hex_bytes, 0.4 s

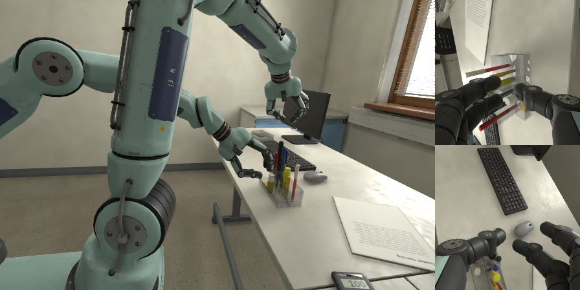R 256 140 818, 34 77 54, 94 -25 -23, 30, tips 0 -14 177, 15 59 181, -15 19 178. L 158 298 688, 73 67 12, -67 74 -10, 17, tips 0 21 177, 15 -18 178, -15 -18 178. Camera 426, 1 30 95, 100 -3 0

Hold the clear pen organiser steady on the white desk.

6FA796952800800800CD58008008008008008008008008007FC94092B800800800E3C800800800800800800800800800
